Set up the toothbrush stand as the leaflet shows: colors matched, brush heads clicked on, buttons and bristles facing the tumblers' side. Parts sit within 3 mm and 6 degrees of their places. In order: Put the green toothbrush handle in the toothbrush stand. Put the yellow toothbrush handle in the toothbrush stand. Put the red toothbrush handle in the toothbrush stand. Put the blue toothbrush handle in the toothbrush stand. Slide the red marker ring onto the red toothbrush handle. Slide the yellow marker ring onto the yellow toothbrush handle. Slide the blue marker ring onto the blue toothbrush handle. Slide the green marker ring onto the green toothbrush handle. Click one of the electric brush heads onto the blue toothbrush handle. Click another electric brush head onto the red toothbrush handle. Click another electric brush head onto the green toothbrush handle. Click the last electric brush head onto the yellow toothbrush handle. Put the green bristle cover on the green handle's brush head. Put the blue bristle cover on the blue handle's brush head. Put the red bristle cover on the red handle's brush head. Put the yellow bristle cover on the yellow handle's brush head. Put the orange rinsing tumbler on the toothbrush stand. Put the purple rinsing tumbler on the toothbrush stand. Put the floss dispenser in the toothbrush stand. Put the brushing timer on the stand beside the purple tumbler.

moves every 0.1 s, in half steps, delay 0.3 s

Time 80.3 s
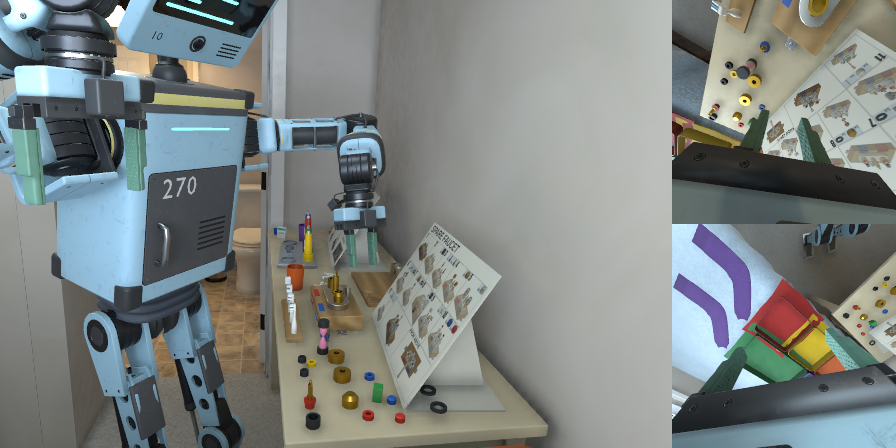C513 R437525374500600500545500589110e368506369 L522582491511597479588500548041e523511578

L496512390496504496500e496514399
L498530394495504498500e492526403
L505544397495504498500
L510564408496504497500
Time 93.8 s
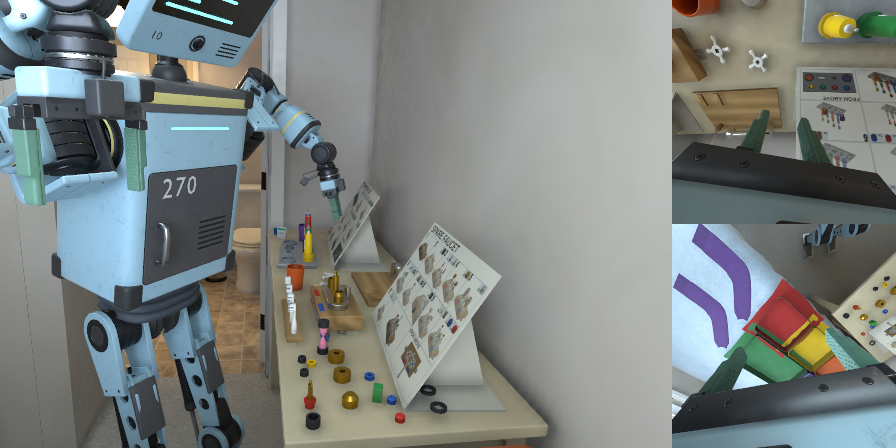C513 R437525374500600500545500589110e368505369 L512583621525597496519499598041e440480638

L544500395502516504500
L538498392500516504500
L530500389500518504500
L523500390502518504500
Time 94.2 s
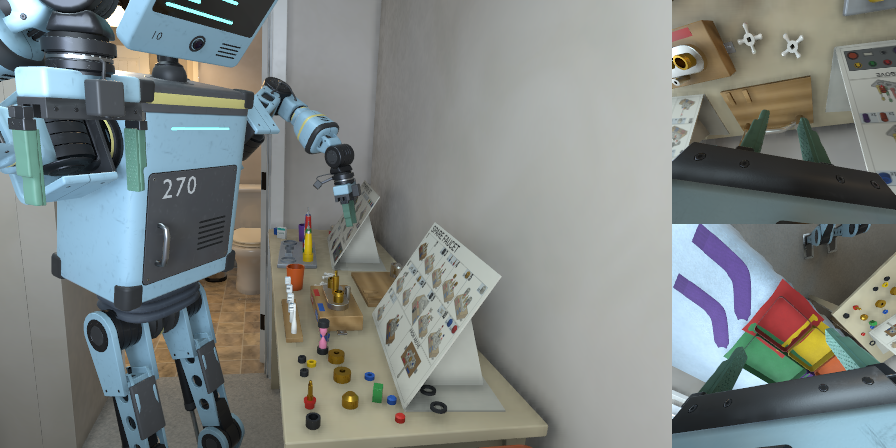C513 R437525374500600500545500589110e368505369 L522583599522597494530499595041e456489640

L518500388502518504500
L509500388502518504500
L502500387502516504500
L495500386502516504500
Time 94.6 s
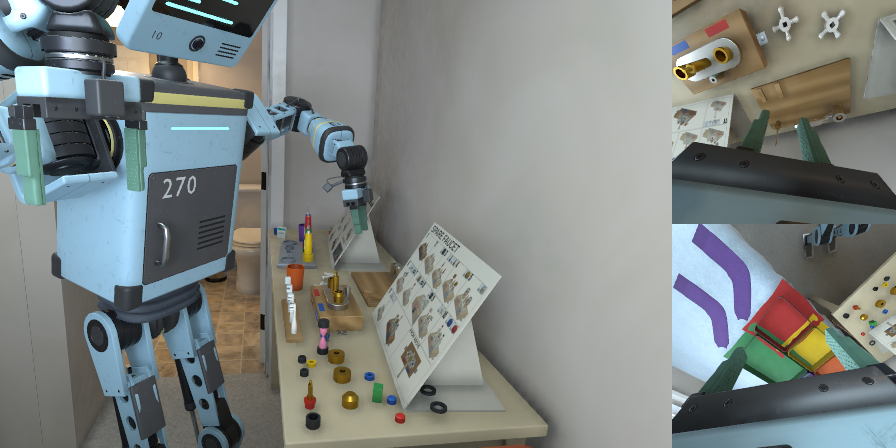C513 R437525374500600500545500589110e368505369 L527583578518598493541499591041e470499639

L488500387502516504500
L480500387502516504500e578590423
L473502388502516504500
L467502389502518504500
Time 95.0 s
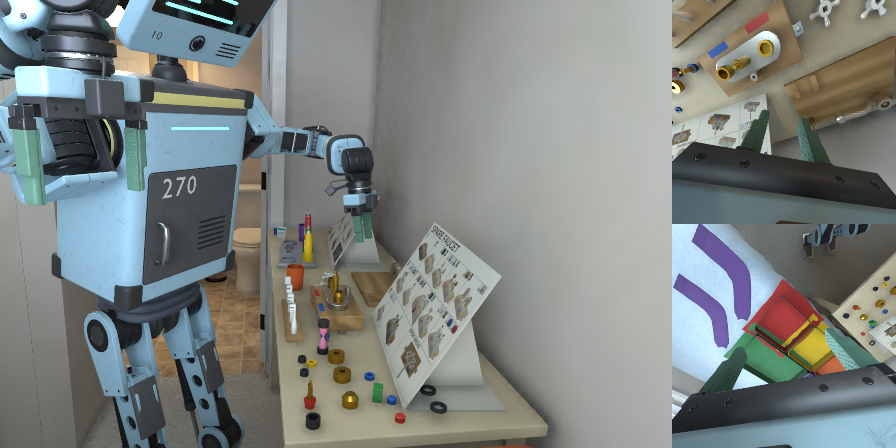C513 R437525374500600500545500589110e368505369 L527583554514599492552500585041e488522631

L462502392502516504500e560556396
L461500394504516503500e555544390
L459500395504516503500e548534386
L458500394502516504500e543520385
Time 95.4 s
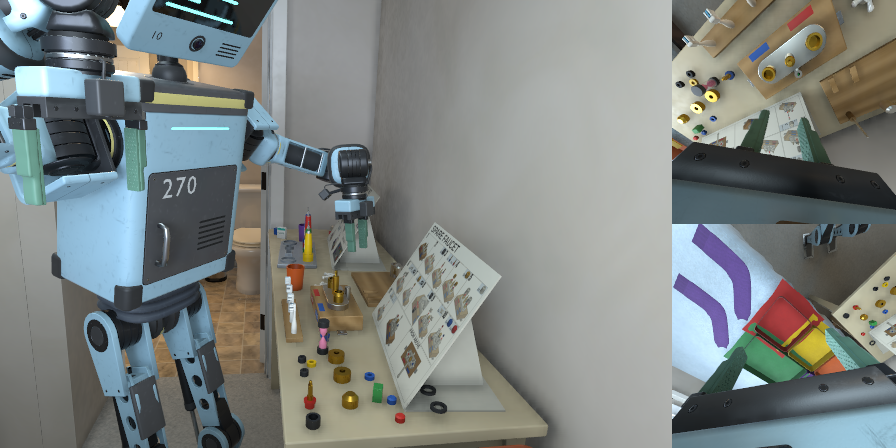C513 R437525374500600500545500589110e368505369 L520583530510599492562500578041e503540612

L458500394502516504500e539498386
L458500394502516504500e536480388
L457500396502516504500e527478388
L457506396504516503500e513492384
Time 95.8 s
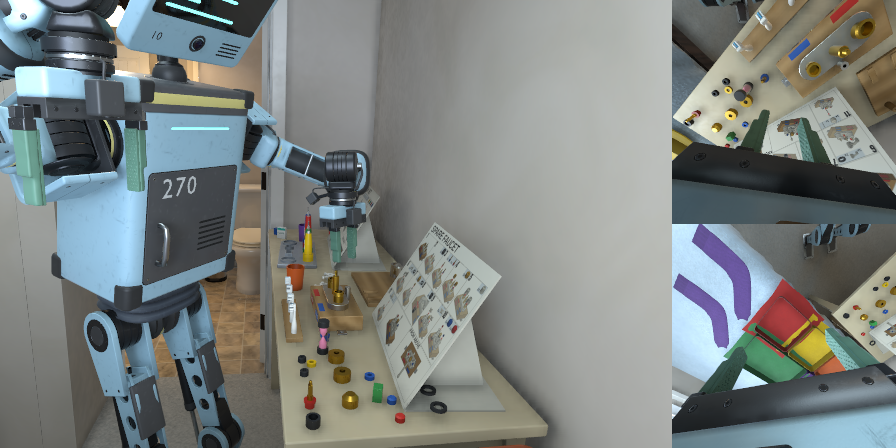C513 R437525374500600500545500589110e368505369 L510583504507600494572499569041e516547582

L460514397504518503500
L465536408504520503500
L471564425504520503500
L481590453502518504500
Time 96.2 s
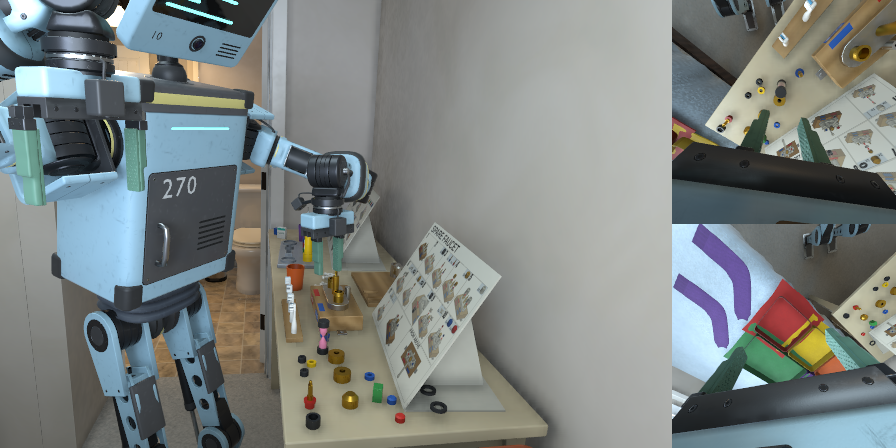C513 R437526374500600500545500589110e368505369 L502584484505600496579499561041e520544563

L493606481502518504500
L498614496504518503500
L500610500503516501500
L501588502501510502500
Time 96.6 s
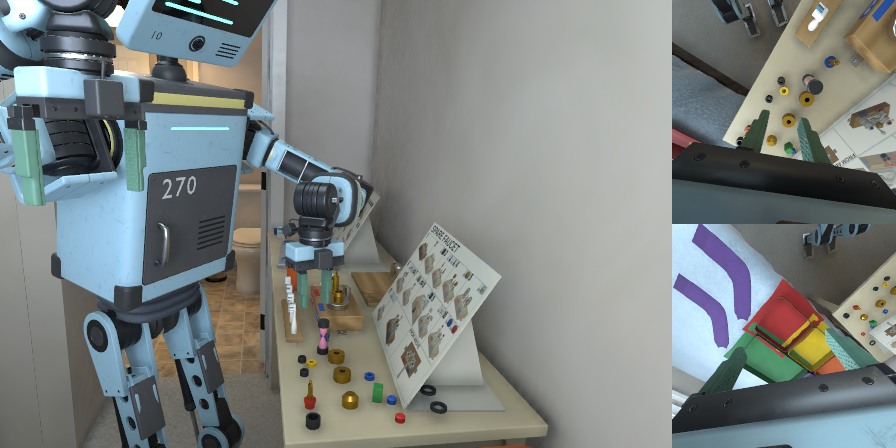C513 R437526374500600500545500589110e368505369 L497602470501600499588499548041e515552546

L499564503
L499534503
hold
L502500499499500498500
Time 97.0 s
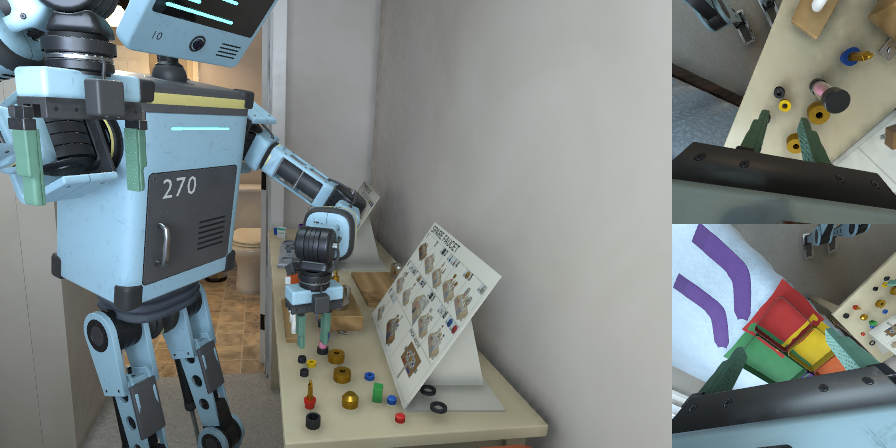C513 R437525374500600500545500589110e368506369 L497620470500600500591500541041e511558546

hold
hold
hold
L499516503
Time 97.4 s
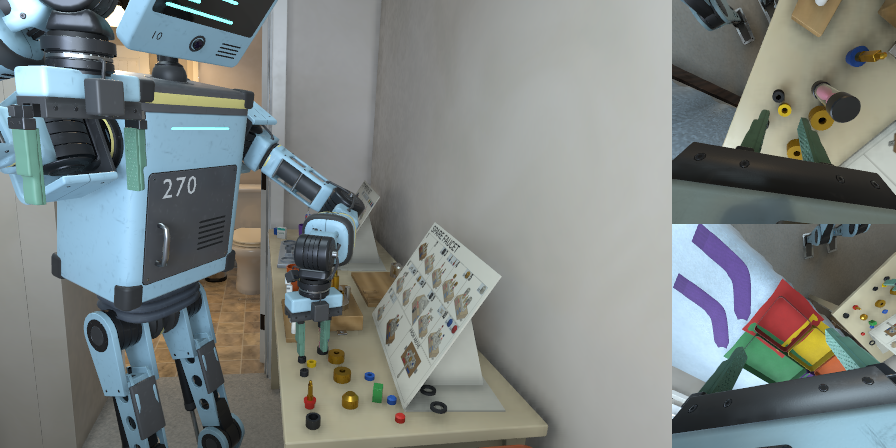C513 R437525374500600500545500589110e368505369 L497623470501600500591499541041e510560546

L498534505
L497540504
L500530500
L500516500
hold
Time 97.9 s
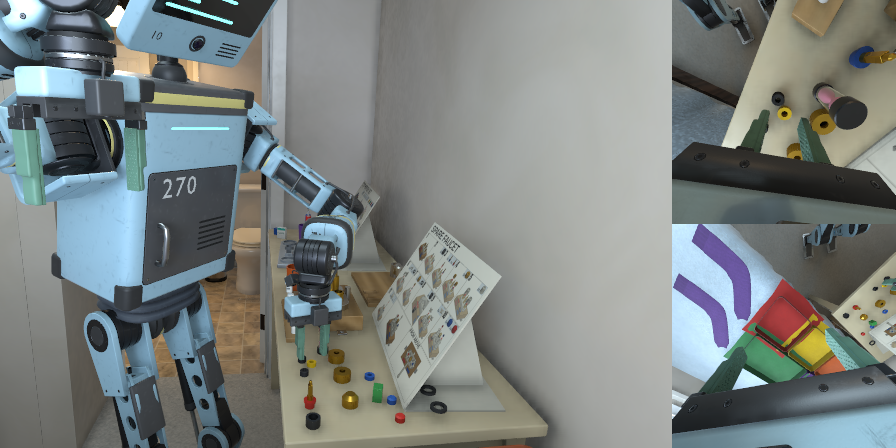C513 R437526374500600500545500589110e368506369 L496627471501600500591499541041e509563547

hold
L500500500500500500460
hold
hold
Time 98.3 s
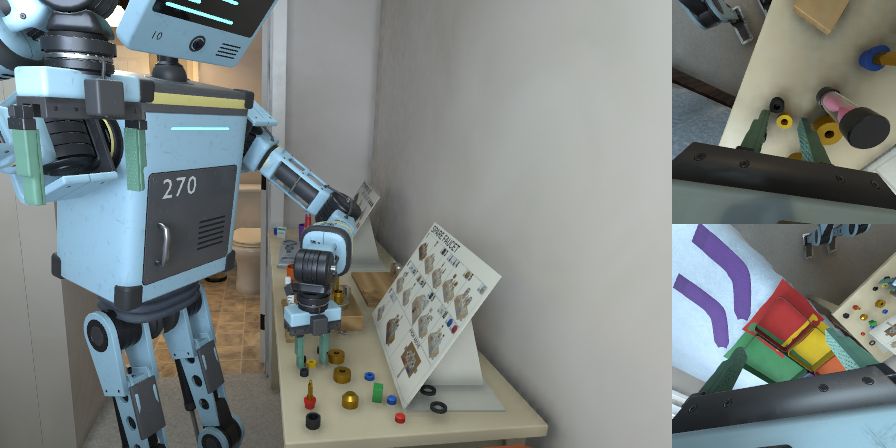C513 R437525374500600500545500589110e368505369 L497630471501600500591499541041e508564546

hold
hold
hold
L500476500
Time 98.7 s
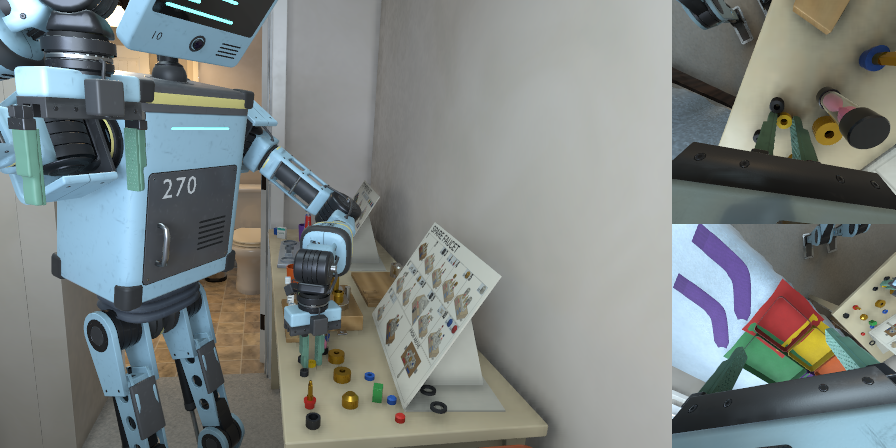C513 R437525374500600500545500589110e368505369 L497630471501600500591499541020e508564546

L500450500501498502500
L500422500501492502500
L498406501503484501500
L498394501504482503500
L501392506504480503500
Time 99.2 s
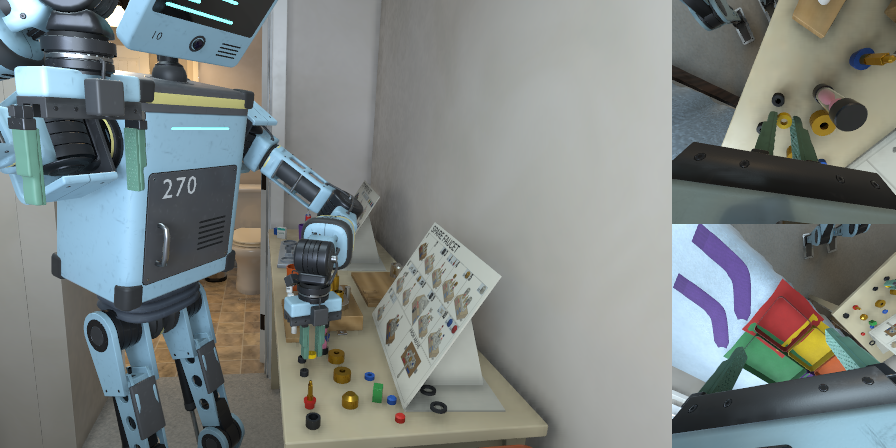C513 R437525374500600500545500589110e368505369 L496620471500600500590500543020e510560547

L505398524505480502500e524456508
L510412547505480502500e534436532
L517438574504478503500e538428564
L521462595504474504500e527448589
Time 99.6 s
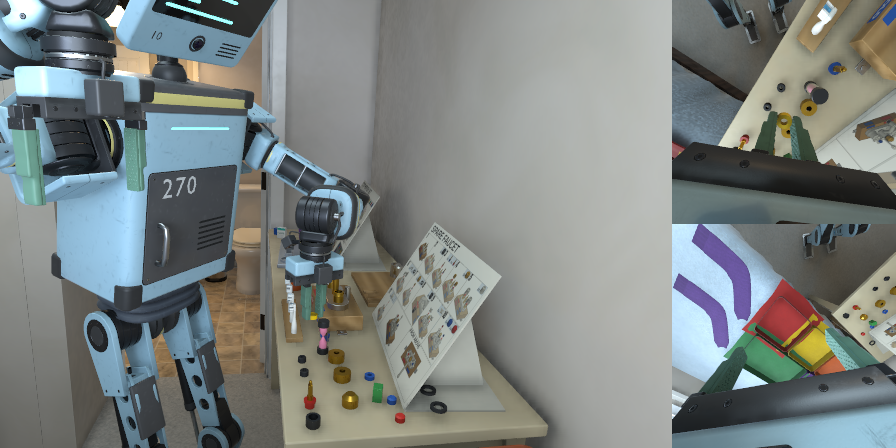C513 R437526374500600500545500589110e368505369 L497598473499600502583500556020e515552547

L520484606504476504500e512478604
L521496608504480504500e499490610
L521504610504480504500e490492614
L523502609502480504500
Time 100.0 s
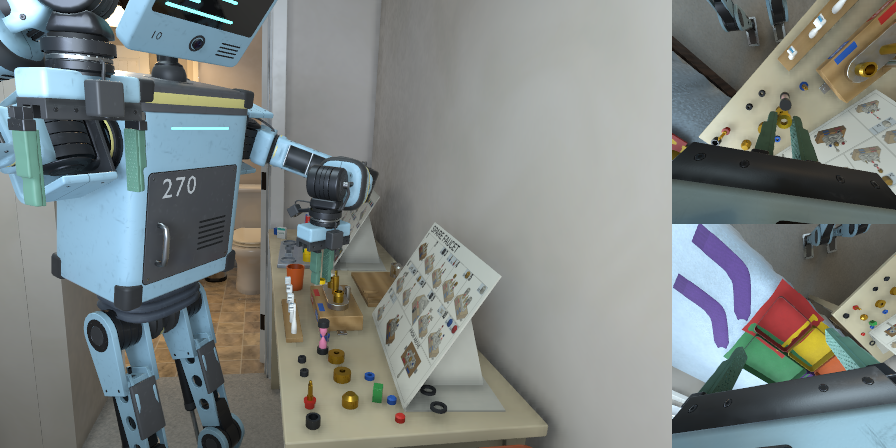C513 R437526374500600500545500589110e368505369 L500588489497600504573500568020e520542558

L522504607502482504500
L522502607504482503500
L520500606504482503500
L517500606502482504500
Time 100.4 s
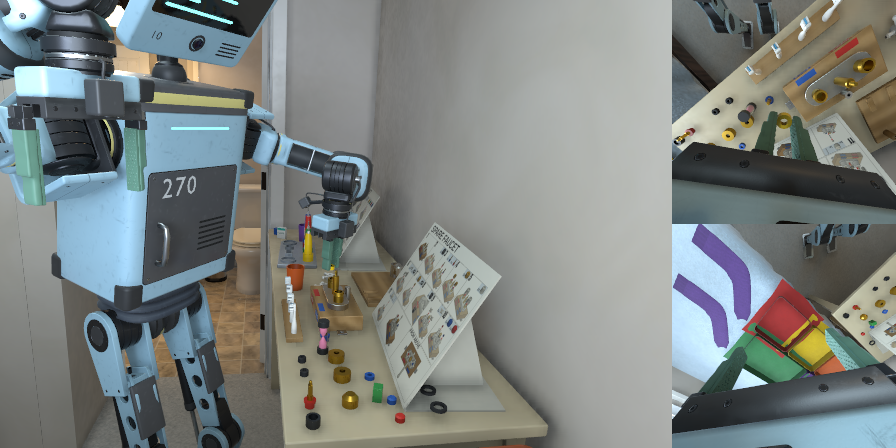C513 R437525374500600500545500589110e368505369 L506588515493600505561500579020e517539589

L515502606502480504500
L512502608504480503500
L507502608504480503500
L502502606502480504500
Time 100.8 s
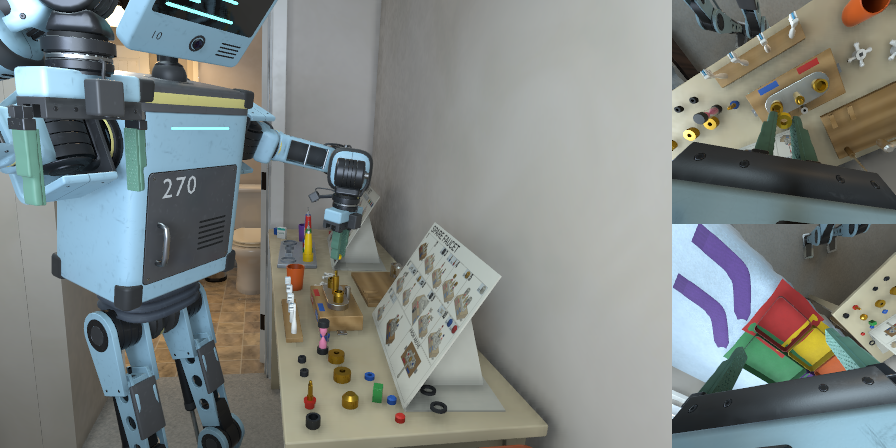C513 R437525374500600500545500589110e368505369 L510589538490599505550500587020e506533612

L497502606502480504500
L493500606502480504500
L487498609502480504500
L483498609502482504500
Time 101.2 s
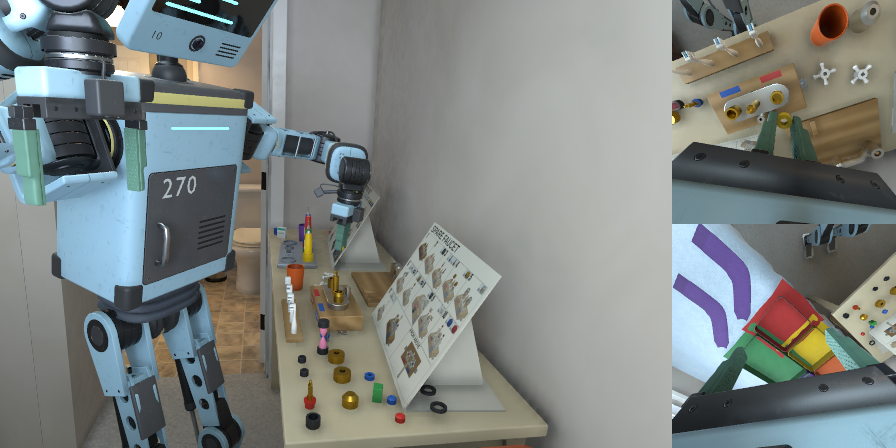C513 R437525374500600500545500589110e368505369 L511589558487599505538500593020e494525626

L478500607502482504500
L473500603502482504500
L470500602502482504500e416450520
L467500604500480504500e418456514
